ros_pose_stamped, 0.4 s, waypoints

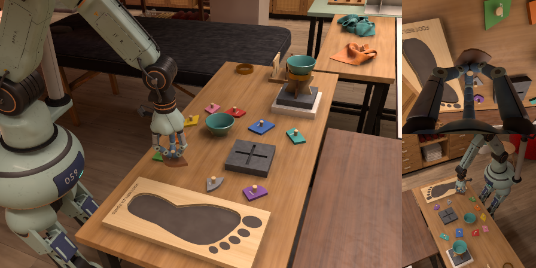R 418 44 947, 0 0 -100, 70 72 0, 6, tips 0 -9 145, 10 6 145, -11 6 146. Base. Camera 779 -671 1570, -29 76 -58, 95 30 -7
pose: {position: {x: 0.4177, y: 0.0444, z: 0.9468}, orientation: {x: 0.375, y: 0.927, z: 0.001, w: 0.001}}
gripper: {position: 0.0057}
thumb: {thumb_x: 0.0000, thumb_y: -0.0089, thumb_z: 0.1453}
index: {index_x: 0.0102, index_y: 0.0056, index_z: 0.1455}
middle: {middle_x: -0.0105, middle_y: 0.0057, middle_z: 0.1457}
base: {forward: 0.0000, left: 0.0000, turn_left: 0.000}

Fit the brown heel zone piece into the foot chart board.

pose: {position: {x: 0.3931, y: -0.0526, z: 0.9472}, orientation: {x: 0.573, y: 0.819, z: -0.002, w: 0.006}}
gripper: {position: 0.0000}
thumb: {thumb_x: 0.0000, thumb_y: 0.0049, thumb_z: 0.1376}
index: {index_x: -0.0084, index_y: -0.0048, index_z: 0.1329}
middle: {middle_x: 0.0084, middle_y: -0.0045, middle_z: 0.1329}
